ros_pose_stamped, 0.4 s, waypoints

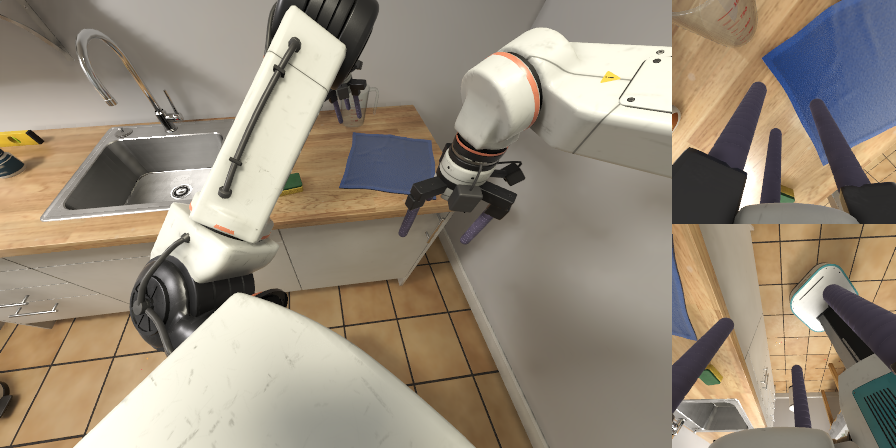R 432 54 1112, 0 0 -100, 0 -100 0, 116. L 752 485 1040, 29 -9 -95, 17 -97 15, 61. Camera 113 46 1474, 45 35 -82, 62 -79 0
right_pose: {position: {x: 0.4316, y: 0.0536, z: 1.1124}, orientation: {x: 1.000, y: 0.000, z: -0.001, w: 0.001}}
right_gripper: {position: 0.1160}
left_pose: {position: {x: 0.7524, y: 0.4855, z: 1.0402}, orientation: {x: 0.983, y: 0.098, z: 0.142, w: 0.062}}
left_gripper: {position: 0.0607}

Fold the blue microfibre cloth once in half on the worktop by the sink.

right_pose: {position: {x: 0.4317, y: 0.0537, z: 1.1124}, orientation: {x: 1.000, y: 0.000, z: -0.001, w: 0.000}}
left_pose: {position: {x: 0.8346, y: 0.4688, z: 0.9736}, orientation: {x: 0.966, y: 0.134, z: 0.206, w: 0.084}}
